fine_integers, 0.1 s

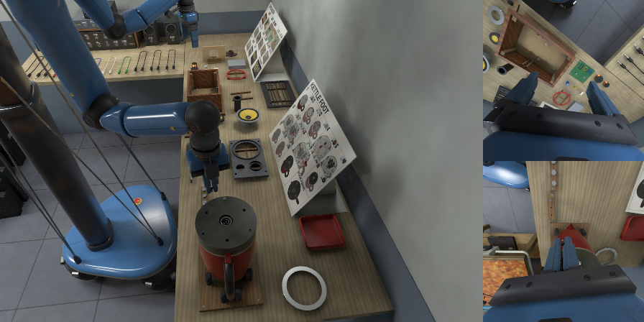R 350 -506 229, 1 0 -100, 100 -7 1, 8. L 521 309 270, 0 0 -100, -16 99 0, 94. Base. Camera 229 -1019 841, 27 66 -70, 93 -38 0
35035,-50606,22938,22902,21398,24,795,52057,30900,27011,2508,-31308,8,9400,0,0,0

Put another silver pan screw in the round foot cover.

36509,-54071,25772,19875,24307,2,44,52060,30886,27013,2508,-31307,8,9400,4,13,-4
